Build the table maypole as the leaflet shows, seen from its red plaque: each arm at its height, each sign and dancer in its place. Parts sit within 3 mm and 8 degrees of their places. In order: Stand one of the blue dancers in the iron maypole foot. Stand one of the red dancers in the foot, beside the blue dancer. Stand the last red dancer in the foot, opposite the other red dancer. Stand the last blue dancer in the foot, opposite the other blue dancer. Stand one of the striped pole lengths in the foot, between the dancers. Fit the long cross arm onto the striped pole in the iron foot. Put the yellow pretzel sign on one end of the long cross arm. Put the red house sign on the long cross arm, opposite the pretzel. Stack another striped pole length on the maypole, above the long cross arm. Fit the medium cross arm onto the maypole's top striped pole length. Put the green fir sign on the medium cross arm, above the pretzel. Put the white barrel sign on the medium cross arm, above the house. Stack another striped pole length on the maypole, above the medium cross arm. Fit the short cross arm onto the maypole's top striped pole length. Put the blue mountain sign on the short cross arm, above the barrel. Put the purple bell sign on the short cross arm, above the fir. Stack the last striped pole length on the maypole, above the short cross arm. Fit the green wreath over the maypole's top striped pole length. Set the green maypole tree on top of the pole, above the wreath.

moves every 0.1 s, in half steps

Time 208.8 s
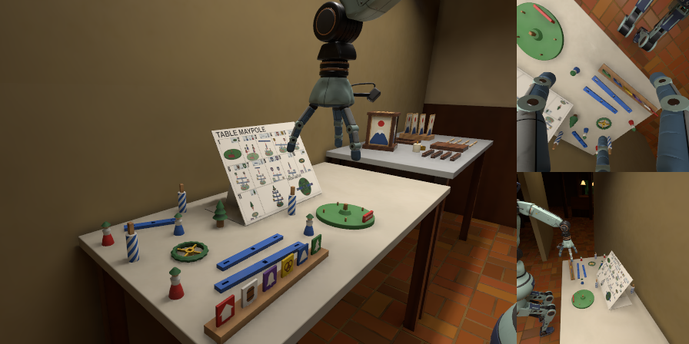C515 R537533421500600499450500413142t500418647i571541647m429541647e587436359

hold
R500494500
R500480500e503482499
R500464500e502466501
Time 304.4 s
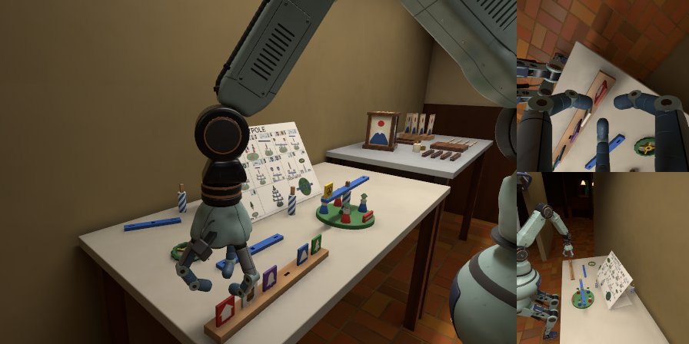C515 R486580360500600500423500564034t500475632i522513632m478512632e538448368

R499518502t500501500i499499500m501499500
R499536504498500501500t500503499i496498498m504498498
R499546502t500501500i499499500m501500500
R500544500t500502499i497498499m503498499
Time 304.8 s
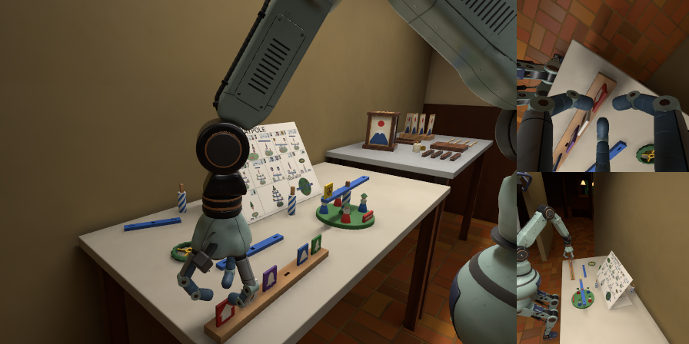C515 R485586360500600499423501564030t500477632i520511632m480511632e535451368

R500538500t500499500i500500501m500500501
R500526500t500502499i497498499m503498499
R502514501t500501501i499500501m500500501
Rt500501500i498499499m502499499
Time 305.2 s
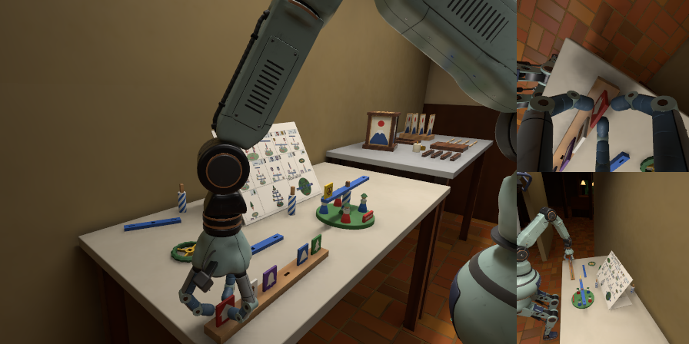C515 R486592360500600499423501564027t500478632i518510632m482510632e531455368

Rt500499501i501501501m499501501
Rt500500501i500500501m500500501
Rt500504501i497498501m503498501
Rt500505500
Rt500505500i496497500m504497500
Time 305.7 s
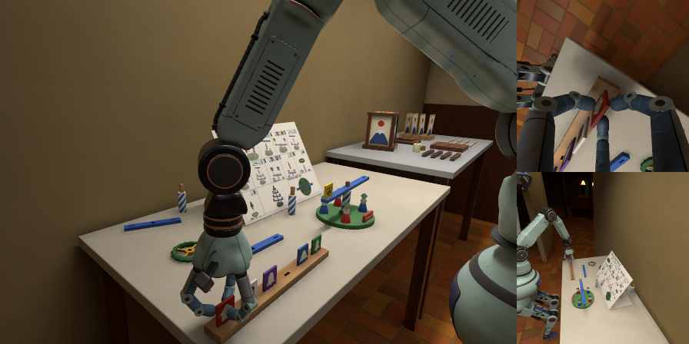C515 R486592360500600499423501564022t500481633i516509633m484509633e531455368

Rt500505500i495497500m505497500
Rt500504500i495498500m505498500
Rt500504500i495498500m505498500
Rt500504500i495497500m505497500
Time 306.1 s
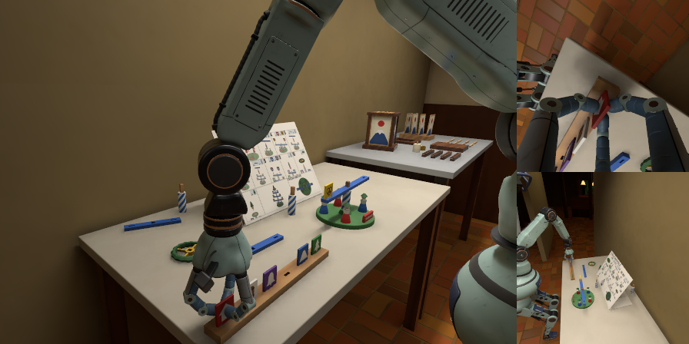C515 R486592360500600499423501564011t500486633i511507633m489507633e531455368

Rt500504500i495497500m505497500
Rt500499500i500499500m505497500
Rt500499499m505497499
Rt500503498i497498498m502498498
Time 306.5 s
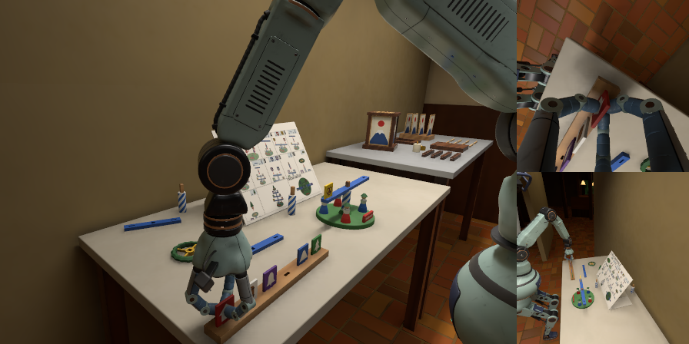C515 R486592360500600499423501564006t500486633i509505633m493505634e531455368

Rt500506497i494496496m503497496
Rt500507497i493496496m503497496
R500492500
R500482500m504496496
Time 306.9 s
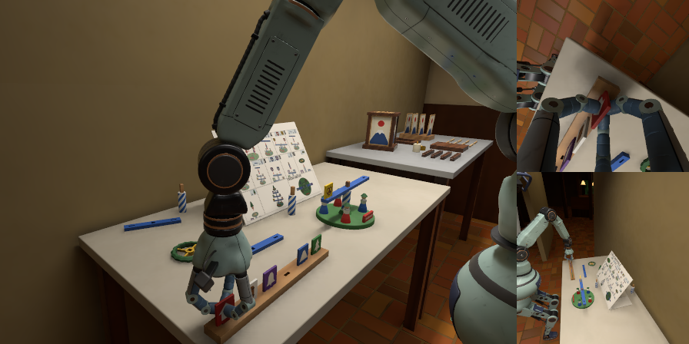C515 R486591360500600499423501564004t500488633i507505633m493505633e532455368

R499468502
R503454505
R517436523
R530422543
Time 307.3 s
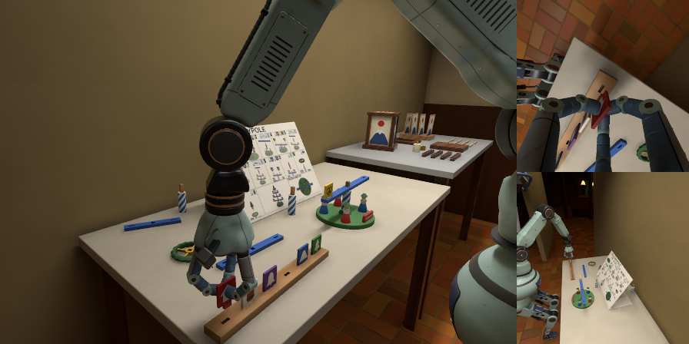C515 R487582362499600499423500564003t500488633i507505633m493505633e538448370

R547430564
R556450579502500499500
R560466586502502499500
R562474588
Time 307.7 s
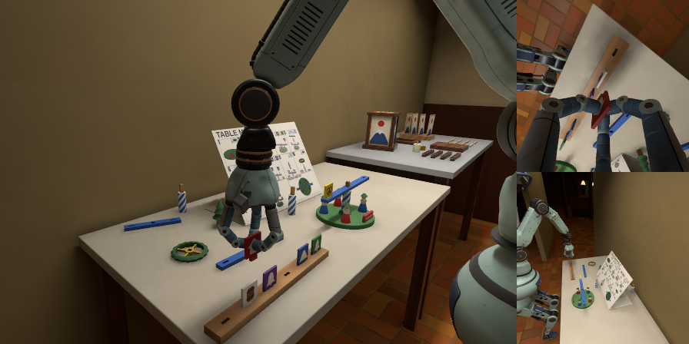C515 R498570378499600499423500564003t500488633i507505633m493505633e551438376

R564480589
R564482589
R564480589502500501500
R564480589502502501500
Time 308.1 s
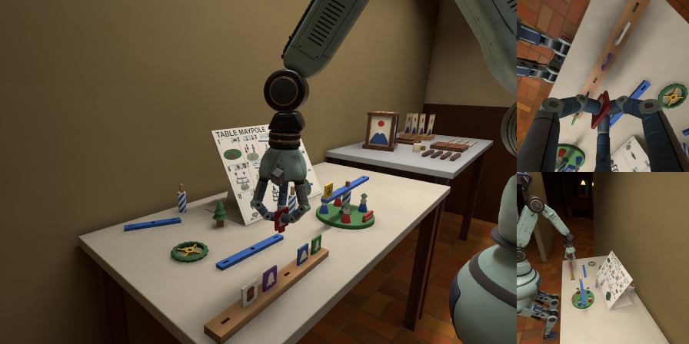C515 R512565397498600499424499564003t500488633i507505633m493505633e562432383

R564482589
R563482591
R564482589502500499500
R563480591
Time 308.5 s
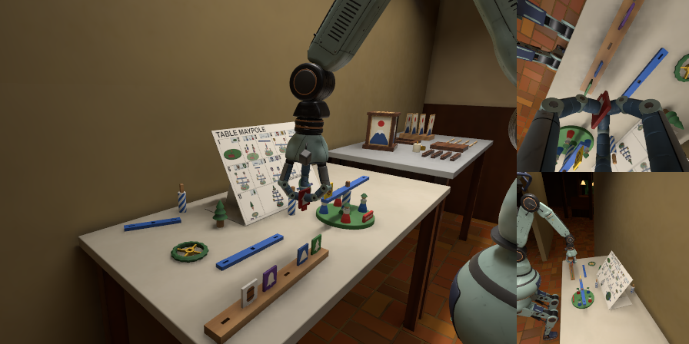C515 R526561416498600499424499565003t500488633i507505633m493505633e571429387

R563480591502502499500
R564482589
R566482589
R563480591
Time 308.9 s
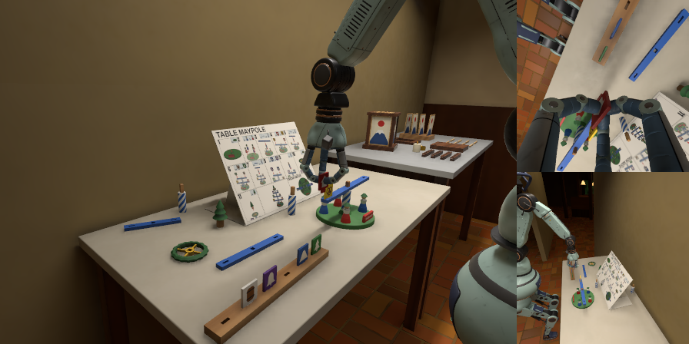C515 R540557436498600500425498566003t500488633i507505633m493505633e577429391

R563482591502500499500
R563484591
R563488591502502499500
R565494593
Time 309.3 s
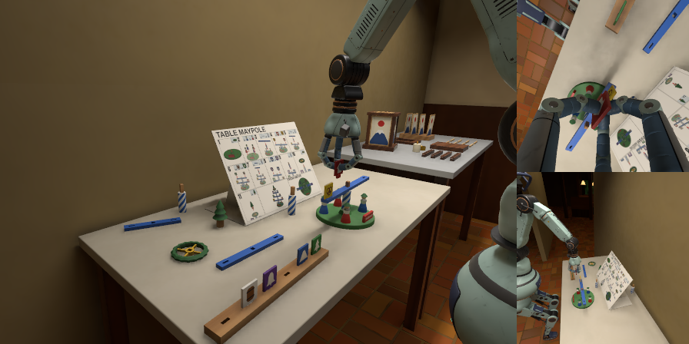C515 R553553455497600500425498566003t500488633i507505633m493505633e580430397

R565500593502502501500i496495496
R563506591
R564512589
R565514591502500499500
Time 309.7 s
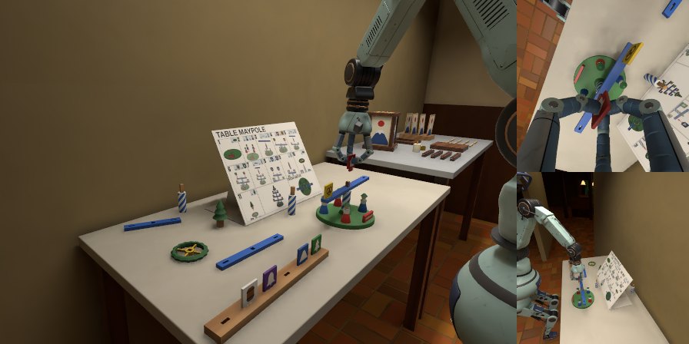C515 R567554475497600501425497567003t500488633i507505633m493505633e584436409

R564516589
R564518589
R560522586502502501500
R556528579
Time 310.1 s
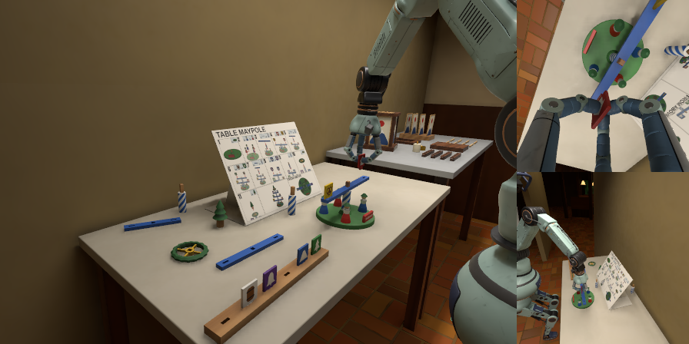C515 R581558494496600501426497567003t500488633i507505633m493505633e588445422

R541534556
R523534531
R507520512504500499500
hold
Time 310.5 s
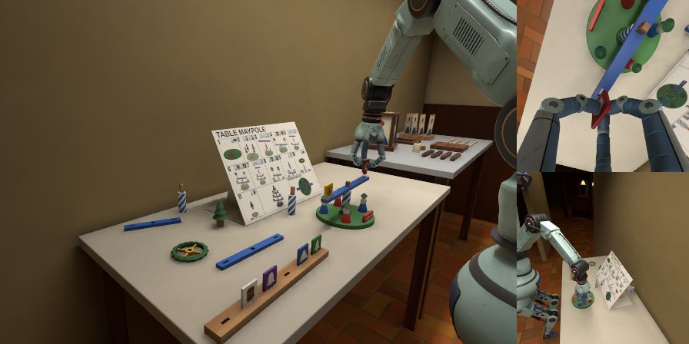C515 R587564502496600502426496567003t500488633i507505633m493505633e591451430

hold
R498504499
R498510501500498500500
R498512501499496502500
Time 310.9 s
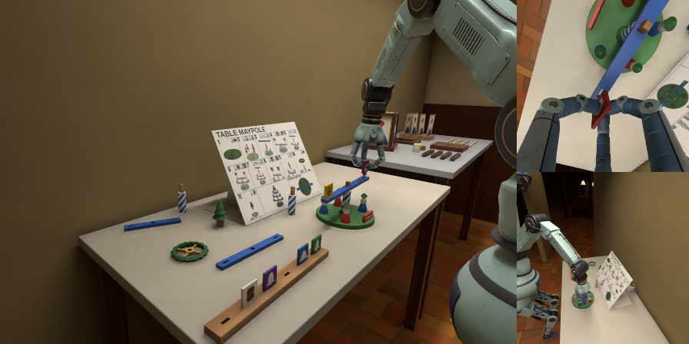C515 R587565502497600502426496567003t500488633i507505633m493505633e591452430

R498510501499496502500
R500512500
R500514500
R500514500
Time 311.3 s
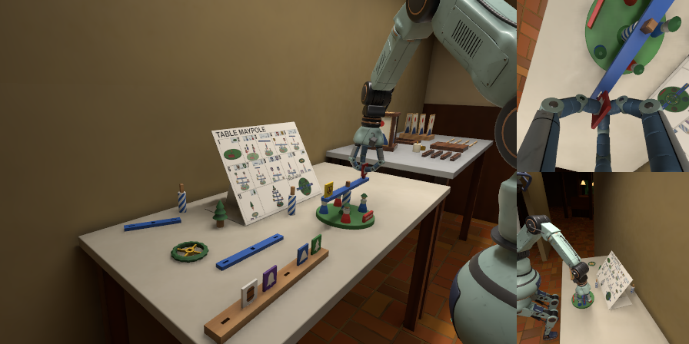C515 R586568502496600502424495565003t500488633i507505633m493505633e591453431

R500512500
R499512498
R499510498
R498506499
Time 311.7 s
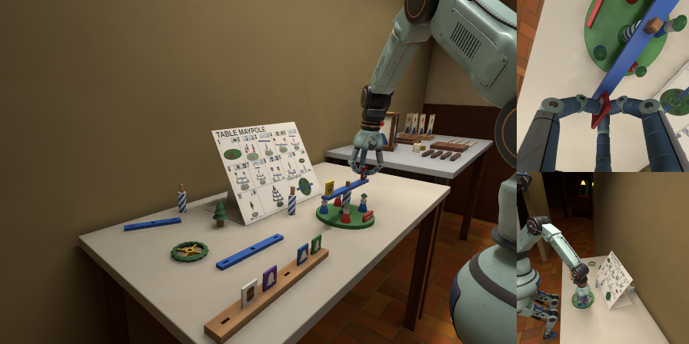C515 R586570502496600502425495565003t500488633i507505633m493505633e591454432

hold
R500500500
hold
Rt500504497i497496497m503497497
Rt500501499i499499499m501499499
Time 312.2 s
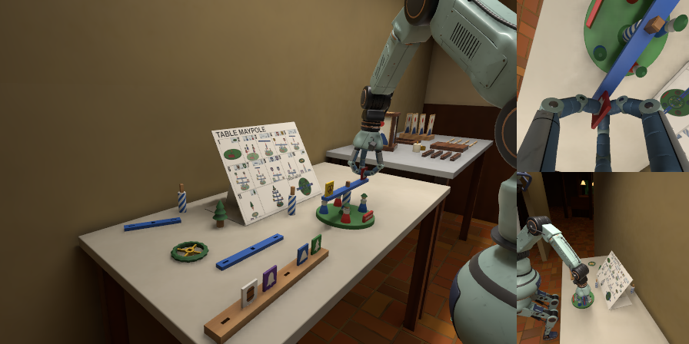C515 R586571502496600502425495565004t500488633i507505633m493505633e590454432

Rt500499500i501501500m499501500
Rt500497500i503502500m497502500
Rt500495500i505502500m495502500
Rt500484499i517508499m482509499
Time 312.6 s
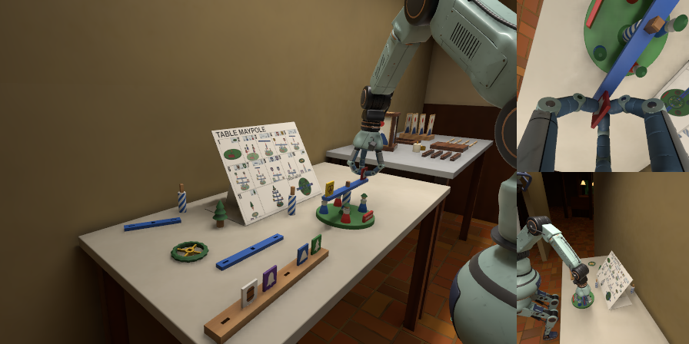C515 R586571502496600502425495565012t500484633i511507633m490507633e590454432

Rt500484501i516508500m483509500
Rt500489501m487507500
Rt500497500
Ri502501500
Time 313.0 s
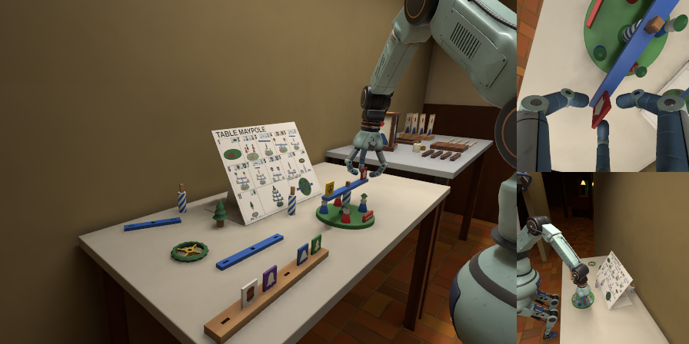C515 R586571502496600502424495565043t500470633i525515633m475515633e590454432

R500496500
R498474499
R496450499
R483444494500498500500
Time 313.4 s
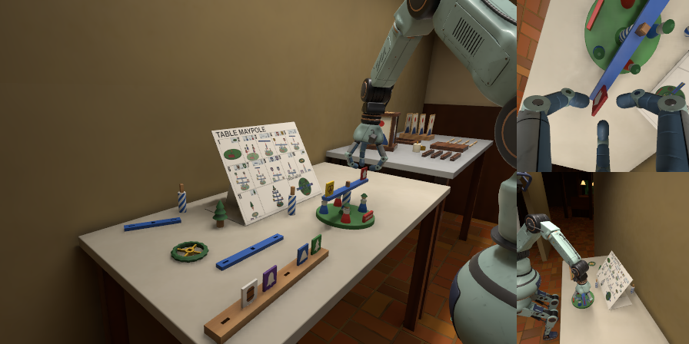C515 R585563502496600502424495565043t500471633i525515633m475515633e590452430

R464450488
R436474483499496498500
R417500478499494498500
R403518475499492498500
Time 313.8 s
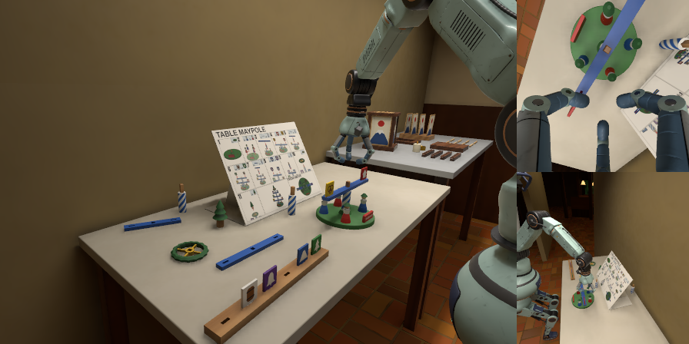C515 R571560498497600502422497562043t500471633i525515633m475515633e585448425

R403522475501492498500
R403524475500494500500
R404524473498494499500
R402526472498494499500
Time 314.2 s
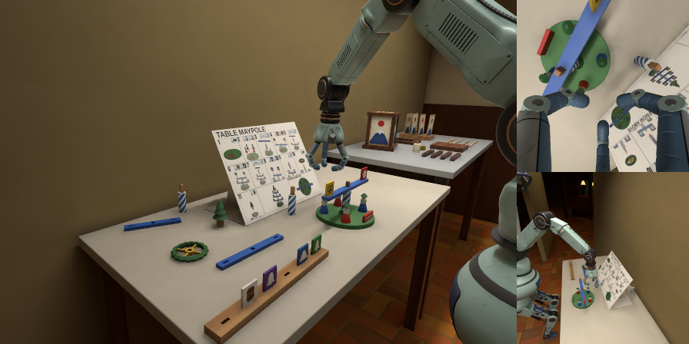C515 R550565492499600501419498558043t500471633i525515633m475515633e575451424

R401526474499492498500
R407524476
R411522475500494500500
R433518480500494500500
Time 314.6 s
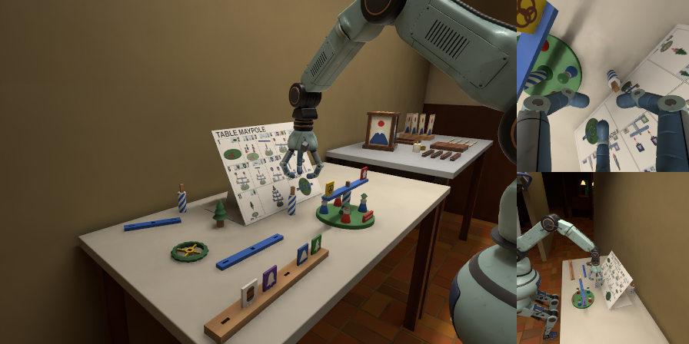C515 R530570487500600500416500554043t500471633i525515633m475515633e565457424

R452512487
R475506493
hold
hold
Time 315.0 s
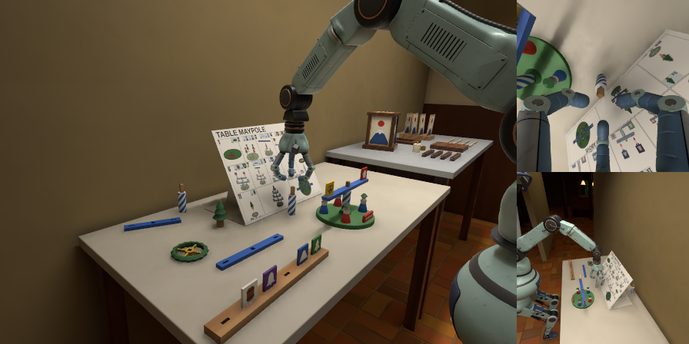C515 R525571485500600500416500554043t500471633i525515633m475515633e562459424

R502500501
R502504501t500501500
R503526497t500504499i497498499m503498499
R505552495498498499500t500503500i498499500m502498500
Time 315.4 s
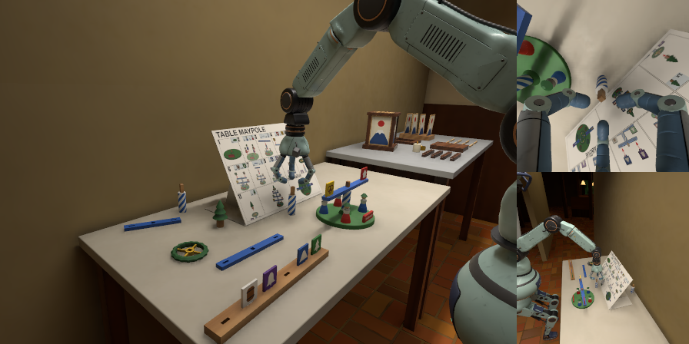C515 R526575485500600500416500554040t500473632i524514632m476514632e562460424

R503568497t500502499i497498499m503498499
R501570498t500499500i500500501m500500501
R501560498t500499500m501500500
R500542500
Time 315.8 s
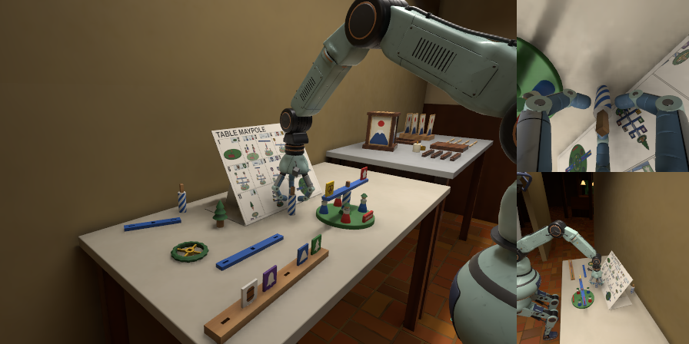C515 R526588484500600499415501553038t500473632i523514633m477513633e559467428

R500520500
Rt500501500
R500500500i499500500
hold
Rt500505500i495497499m504497500
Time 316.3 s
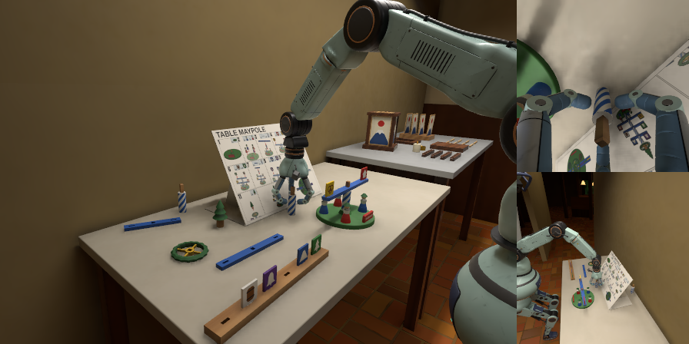C515 R526590484500600499415500553037t500474632i523514633m478513633e559469429

Ri495497500
Rm504497500
Rt500503500i496497500m504498500
Ri496497500m504498500
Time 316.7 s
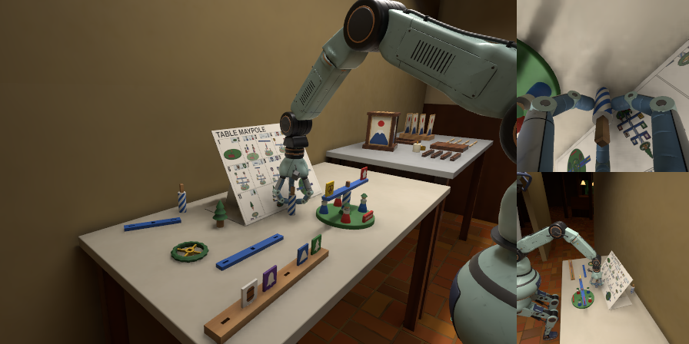C515 R526590484500600500415500553025t500479632i517510633m482510633e559469429

Rt500503500i495497500m504498500
Rt500503500i495497500m504498500
Rt500499500i500500499m504497500
Rt500501499i497498498m502499499
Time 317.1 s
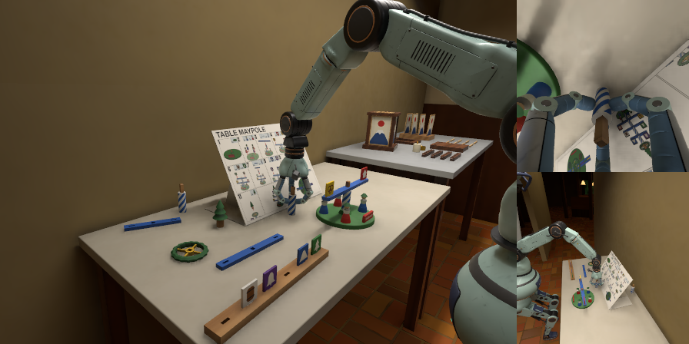C515 R526590484500600500415500553021t500479633i516509633m485508633e559469429

Rt500504497i494496495m505497496
R500500500t500505497i492496495m506497495
R502492501
R504482499
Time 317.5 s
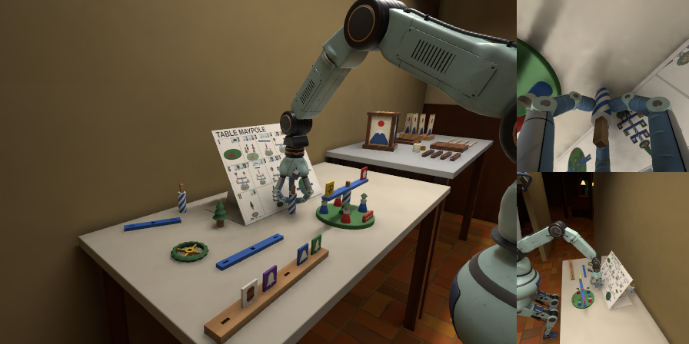C515 R526589485500600500415500553019t500480632i515508632m486508632e559469429

R506472500m505498497
R511462499i494496496
R532444496500496500500
R553428495500494500500
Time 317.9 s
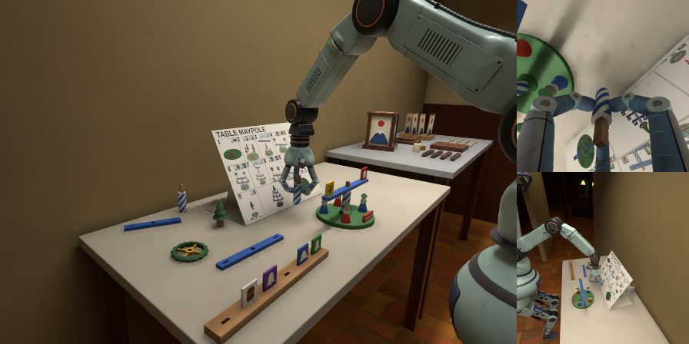C515 R531579484500600500414500552019t500480632i515508632m486508632e562462426

R564420494500492500500
R568426493498492499500
R574430492498492499500t500505498i493495496m506496496
R579438492499492498500t500506497i492495495m507496495
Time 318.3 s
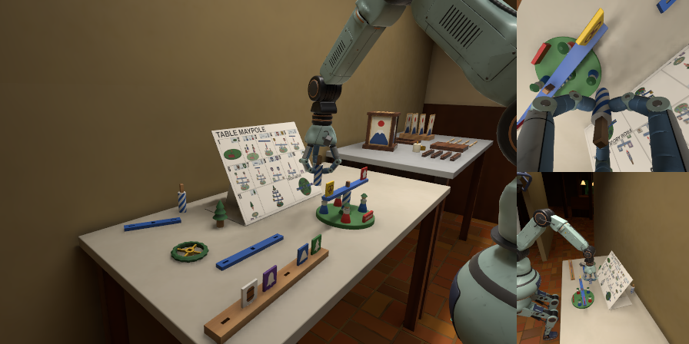C515 R547563482499600500411499546019t500480632i515508632m486508632e572448420

R583444493499490498500m508496495
R583450491500490500500
R576462493500492500500
R562480493499492498500
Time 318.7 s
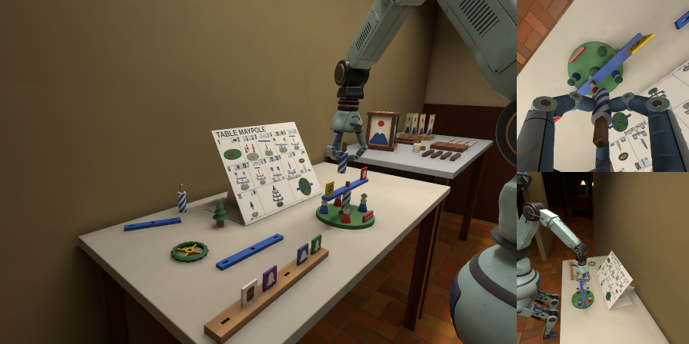C515 R564553481499600500408499540019t500481632i515508632m486508632e581439413

R538506497
R517524498t500505497m506497496
R506522500t500504498i494496497m505497497
hold
